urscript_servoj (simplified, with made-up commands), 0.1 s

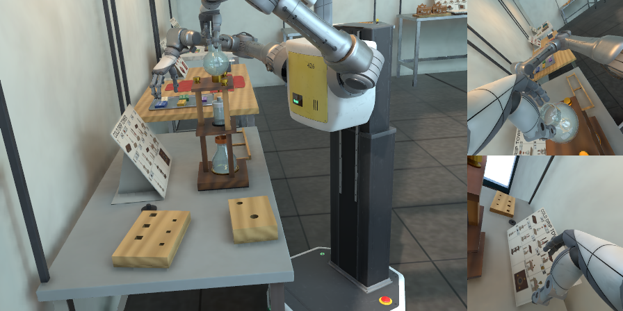R joints -34 87 49 124 99 -66 2, 441 -520 316, 0 0 -100, 92 39 0, 89, tips 10 -1 133, 26 104 135, 7 104 135, -11 44 71. L joints 127 27 -65 103 123 -52 9, 333 -259 520, 1 -1 -100, 19 98 -1, 52, tips 13 -16 134, 26 -83 135, 7 -85 136, -11 -46 62. Torso joints 654. Base. Camera 1035 1279 727, -41 -84 -35, -89 46 -7
right: servoj([-0.6011, 1.5251, 0.8612, 2.1712, 1.7248, -1.1549, 0.0310])
right: rq_move(37)
right: set_thumb([0.010, -0.001, 0.133])
right: set_index([0.026, 0.104, 0.135])
right: set_middle([0.007, 0.104, 0.135])
right: set_ring([-0.011, 0.044, 0.071])
left: servoj([2.2245, 0.4698, -1.1380, 1.8059, 2.1540, -0.9121, 0.1601])
left: rq_move(127)
left: set_thumb([0.013, -0.016, 0.134])
left: set_index([0.026, -0.083, 0.135])
left: set_middle([0.007, -0.085, 0.136])
left: set_ring([-0.011, -0.046, 0.062])
set_torso([0.654])
set_base([0.000, 0.000, 0.0000])

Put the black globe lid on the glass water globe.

right: rq_move(36)
left: servoj([2.2340, 0.4684, -1.1060, 1.7643, 2.1779, -0.9583, 0.1445])
left: rq_move(102)
left: set_thumb([0.012, -0.011, 0.134])
left: set_index([0.026, -0.089, 0.135])
left: set_middle([0.007, -0.090, 0.136])
left: set_ring([-0.010, -0.043, 0.069])
set_base([0.000, 0.000, -0.0003])
